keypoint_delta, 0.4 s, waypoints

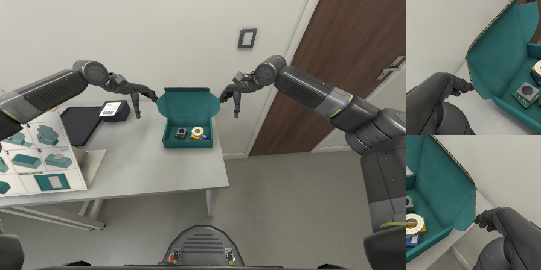R 113 364 489, -15 99 -8, -46 0 89, 96, tips 16 -12 123, 21 106 124, 4 106 126, -13 107 122, -28 104 102. L -241 365 486, 17 98 -6, -48 3 -88, 96, tips 15 13 123, 21 -101 126, 4 -106 125, -12 -107 122, -28 -104 102. Base. Camera 1385, 0 75 67, 100 0 0

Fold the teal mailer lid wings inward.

R499500497500501501498498500t500500501i500500501m500500500r500500500l500500500 L502499493502501500500501501t500499500i500496498m500500500r500500500l500500500 B500500500
